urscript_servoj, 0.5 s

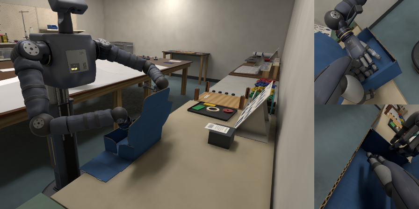R joints 33 17 -48 87 60 -71 -45, 469 7 803, 1 0 -100, 4 100 0, 30, tips 56 104 75, 27 143 97, 5 154 101, -18 145 98, -39 121 88. L joints 57 48 -72 97 97 -59 -54, 482 138 885, 2 -1 -100, 0 100 -1, 28, tips 15 -24 125, 21 -70 125, 4 -63 117, -12 -71 121, -28 -72 109. Torso joints 732. Base. Camera 1035 -721 1347, -48 81 -34, 85 52 3
servoj([0.5688, 0.2901, -0.8391, 1.5212, 1.0427, -1.2403, -0.7896]) # right
rq_move(175) # right
set_thumb([0.056, 0.104, 0.075]) # right
set_index([0.027, 0.143, 0.097]) # right
set_middle([0.005, 0.154, 0.101]) # right
set_ring([-0.018, 0.145, 0.098]) # right
set_little([-0.039, 0.121, 0.088]) # right
servoj([0.9883, 0.8378, -1.2513, 1.6909, 1.6859, -1.0273, -0.9356]) # left
rq_move(182) # left
set_thumb([0.015, -0.024, 0.125]) # left
set_index([0.021, -0.070, 0.125]) # left
set_middle([0.004, -0.063, 0.117]) # left
set_ring([-0.012, -0.071, 0.121]) # left
set_little([-0.028, -0.072, 0.109]) # left
set_torso([0.732])
set_base([0.000, 0.000, 0.0000])

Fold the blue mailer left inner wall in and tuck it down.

servoj([0.5732, 0.2814, -0.8569, 1.5337, 1.0053, -1.2579, -0.7355]) # right
rq_move(166) # right
set_thumb([0.055, 0.104, 0.075]) # right
set_index([0.027, 0.144, 0.096]) # right
set_middle([0.000, 0.161, 0.092]) # right
set_ring([-0.018, 0.144, 0.097]) # right
set_little([-0.040, 0.123, 0.085]) # right
servoj([1.0181, 0.8473, -1.2459, 1.7270, 1.6829, -1.0750, -0.8818]) # left
rq_move(146) # left
set_thumb([0.015, -0.024, 0.124]) # left
set_index([0.020, -0.070, 0.126]) # left
set_middle([0.003, -0.087, 0.129]) # left
set_little([-0.028, -0.073, 0.109]) # left
set_base([0.000, 0.000, 0.0012])
